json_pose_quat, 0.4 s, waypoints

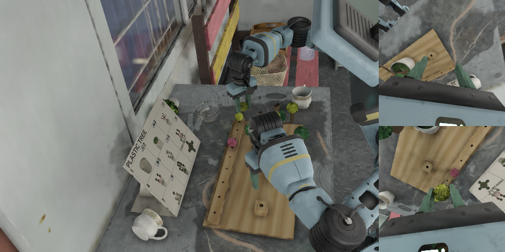R 563 -126 235, 0 0 -100, 71 71 0, 36. L 420 300 302, 1 0 -100, 71 71 1, 68. Base. Camera 315 1057 1164, 30 -71 -63, -95 -27 -14
{"right": {"position": [0.563, -0.126, 0.235], "rotation": [0.002, 0.382, 0.924, -0.002], "gripper": 0.036}, "left": {"position": [0.420, 0.300, 0.302], "rotation": [0.003, 0.382, 0.924, 0.003], "gripper": 0.068}, "base": [0.000, 0.000, 0.000]}

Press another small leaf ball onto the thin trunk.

{"right": {"position": [0.504, -0.035, 0.358], "rotation": [0.000, 0.382, 0.924, 0.002], "gripper": 0.025}, "left": {"position": [0.420, 0.300, 0.301]}}
